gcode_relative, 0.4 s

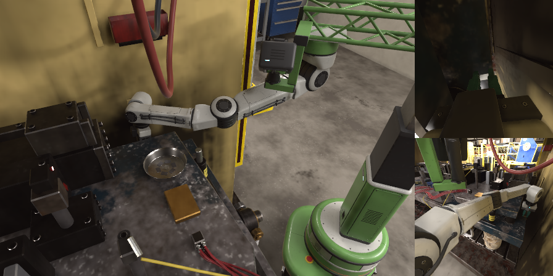R 938 316 50, 8 9 -99, 74 -67 0, 21. Camera 348 1029 859, 28 -70 -65, -93 -36 -1

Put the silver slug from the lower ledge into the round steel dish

G91 G1 X-10.9 Y-12.5 Z11.0 A6.0 B-5.0 C-0.7 S0.0
